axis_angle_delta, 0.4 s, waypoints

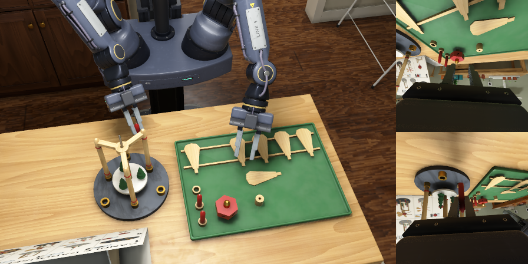R 436 -126 114, 68 22 -70, -30 95 1, 12. L 584 159 135, 64 -28 -71, 40 91 0, 32. Base. Camera 1182 -77 1082, -59 10 -80, 16 99 1

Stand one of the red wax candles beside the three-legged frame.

right position: 0.5 -10.6 -0.2; rotation: -0.03 0.01 1.00 21.9; gripper: 0.0
left position: 1.2 -3.3 -1.2; rotation: 0.06 0.15 0.99 1.0
